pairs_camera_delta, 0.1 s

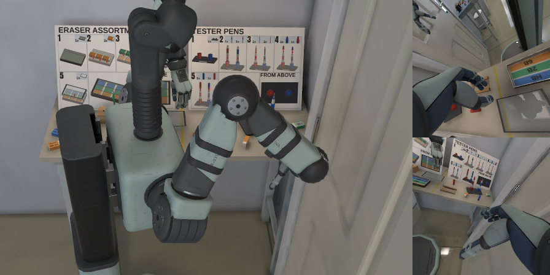R 186 94 1314, -43 59 69, 39 -56 73, 81, tips 13 -10 103, 18 89 104, 3 89 105, -11 90 102. L -97 -119 1699, -15 68 72, -50 -68 54, 22, tips 13 -22 104, 20 -57 105, 5 -57 105, -8 -34 55. Base. Camera 1158, 4 -75 -66

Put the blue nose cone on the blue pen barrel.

R: position x=+0 y=+0 z=+0 rotation rx=+0.1 ry=+0.0 rz=+0.0 | L: position x=-63 y=+10 z=+0 rotation rx=-2.1 ry=-1.6 rz=-1.4 grip=+1 thumb thumb_x=+0 thumb_y=+0 thumb_z=+0 index index_x=+0 index_y=-1 index_z=+0 middle middle_x=+0 middle_y=+0 middle_z=+0 ring ring_x=+0 ring_y=+0 ring_z=+0 | base forward=+0 left=+0 turn_left=+0.0
